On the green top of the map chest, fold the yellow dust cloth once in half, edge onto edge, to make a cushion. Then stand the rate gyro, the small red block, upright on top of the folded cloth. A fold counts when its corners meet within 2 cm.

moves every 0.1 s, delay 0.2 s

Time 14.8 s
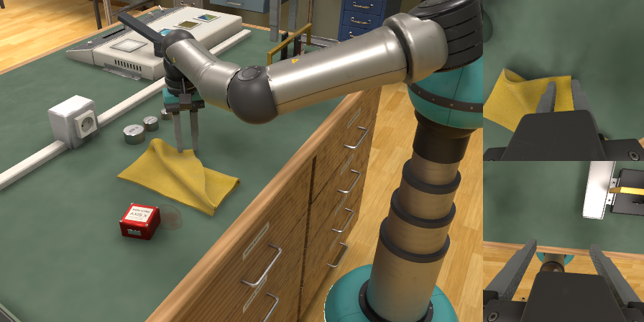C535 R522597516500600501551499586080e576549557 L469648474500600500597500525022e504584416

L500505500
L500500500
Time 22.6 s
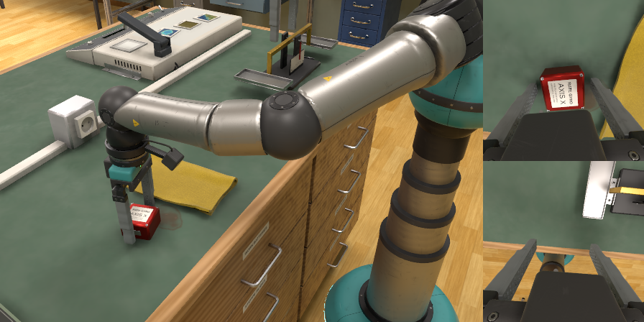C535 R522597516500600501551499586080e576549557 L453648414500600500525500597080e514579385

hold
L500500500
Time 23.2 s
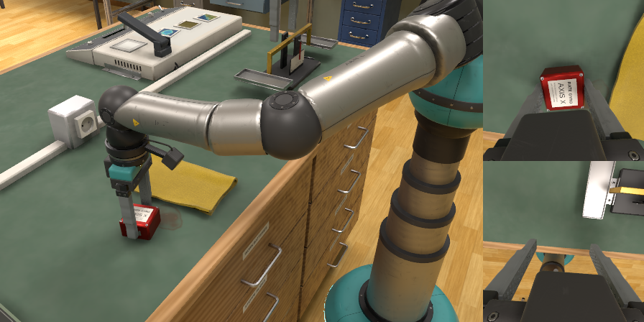C535 R522597516500600501551499586080e576549557 L453648414500600500525500597055e514579385

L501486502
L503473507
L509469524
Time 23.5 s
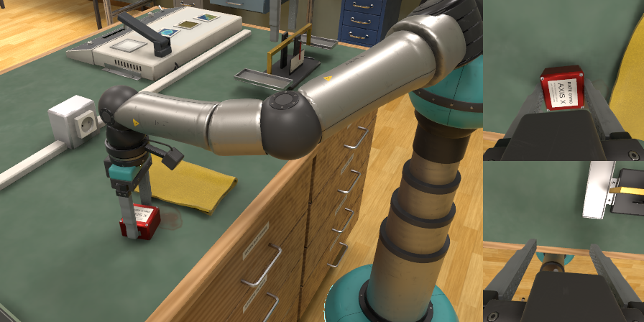C535 R522597516500600501551499586080e576549557 L453648414500600500525500597055e514579385

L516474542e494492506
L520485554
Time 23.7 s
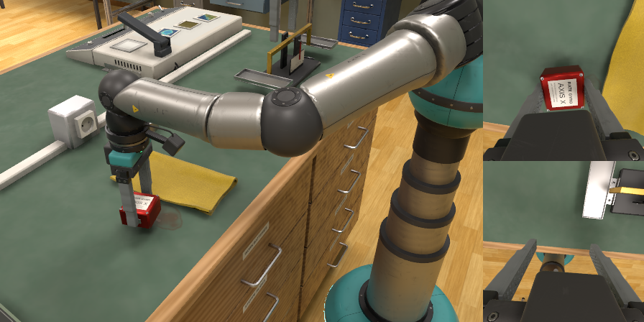C535 R522597516500600501551499586080e576549557 L454641416500600500525500597055e514577384

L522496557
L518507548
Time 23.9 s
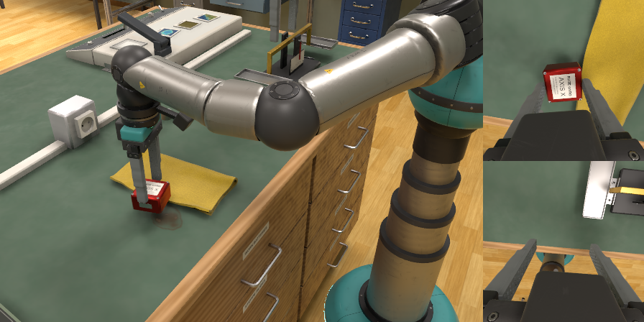C535 R522597516500600501551499586080e576549557 L458635427499600500525500597046e513576385

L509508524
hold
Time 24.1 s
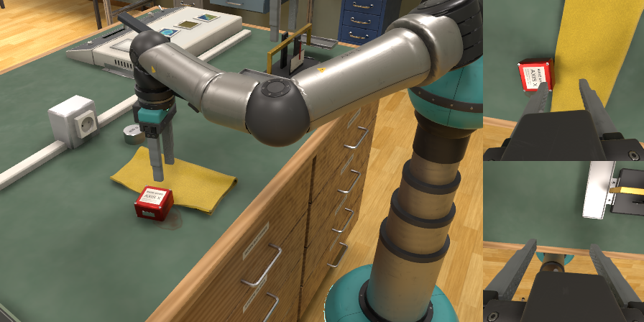C535 R522597516500600501551499586080e576549557 L463635440499600500525500597046e510577390

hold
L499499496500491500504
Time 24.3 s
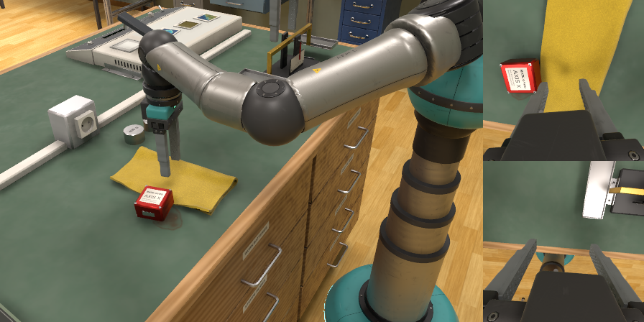C535 R522597516500600501551499586080e576549557 L464637443500600499525501597046e509578392

L497499492500480500510
L495498488500470500500
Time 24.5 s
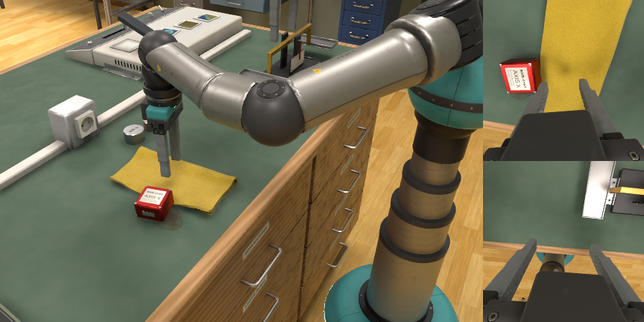C535 R522597516500600501551499586080e576549557 L464637443500600500523500597047e509578392

L494498485500462500508
L494497484500459500500
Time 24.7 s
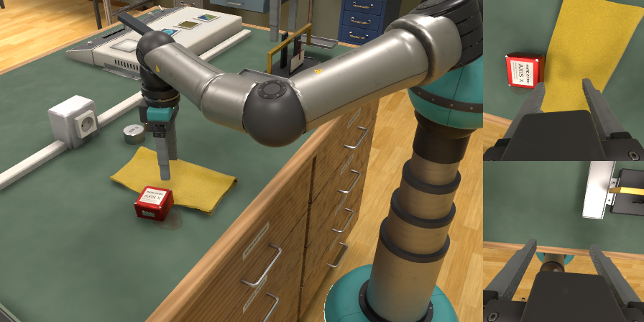C535 R522597516500600501551499586080e576549557 L463637441500600500504500600056e510578392

L494497483500458501507
L495498483500458501500
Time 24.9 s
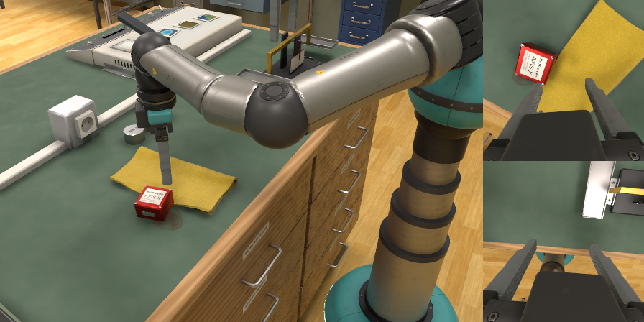C535 R522597516500600501551499586080e576549557 L462636437500600499474501597064e510578391

L494498483501458500506
L494497484501459500500
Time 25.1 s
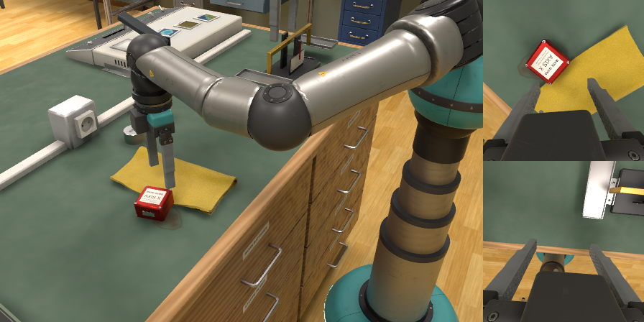C535 R522597516500600501551499586080e576549557 L461636434499600499445500583071e511578389

L495497486500462500503e502495495
L496498488500470500500
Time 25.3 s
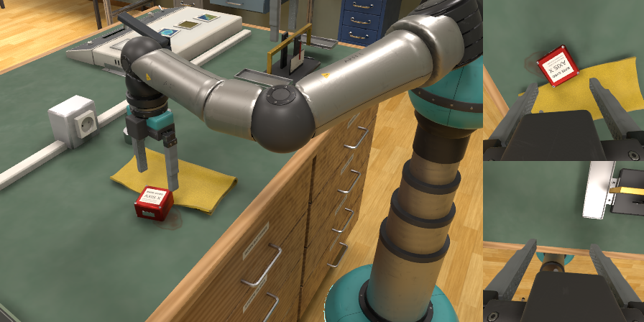C535 R522597516500600500551499586080e576549557 L459635430500600500421500561077e512578388

L497499492500480500500
L498500496500490500500
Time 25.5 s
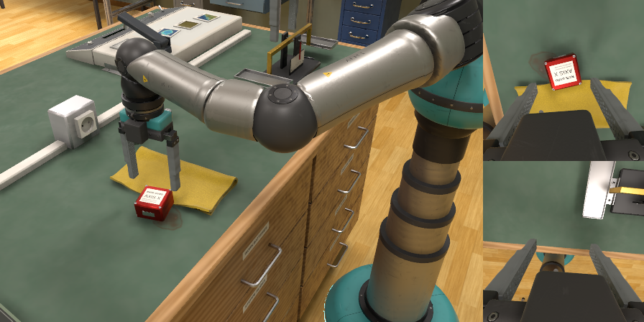C535 R522597516500600501551499586080e576549557 L458634427500600500407500538080e512577387

hold
hold
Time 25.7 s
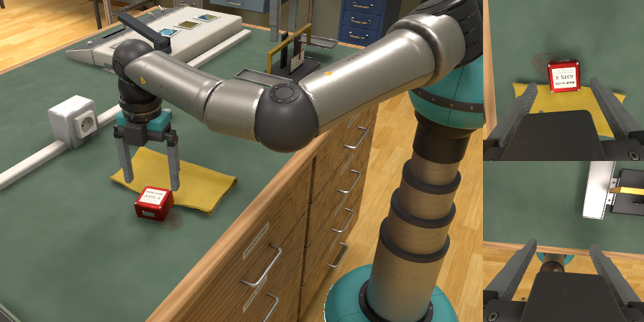C535 R522597516500600501551499586080e576549557 L458634425500600500403500526080e513577386

hold
L500509501500502500500
L500518501500504500500
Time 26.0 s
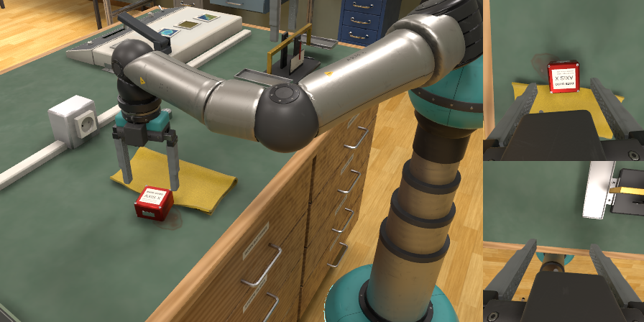C535 R522597516500600501551499586080e576549557 L457634425500600500403500525080e513577386

L500522501
L499522500
